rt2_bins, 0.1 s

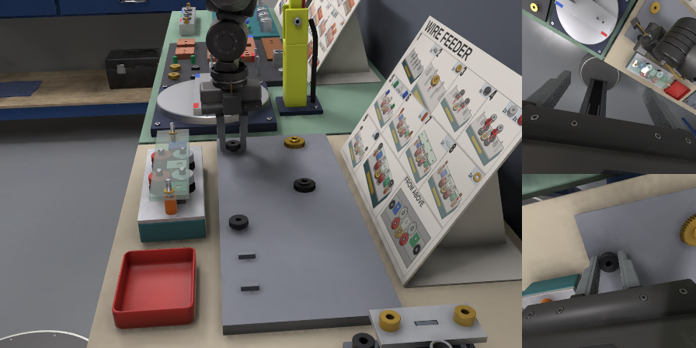R 523 -148 33, 1 0 -100, 96 -27 1, 28. L 457 -10 447, 0 0 -100, 0 -100 0, 110. Camera 196 -1110 504, 33 82 -47, 93 -38 -2

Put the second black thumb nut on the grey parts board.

0 128 128 127 128 128 128 212 128 128 128 128 128 128 0
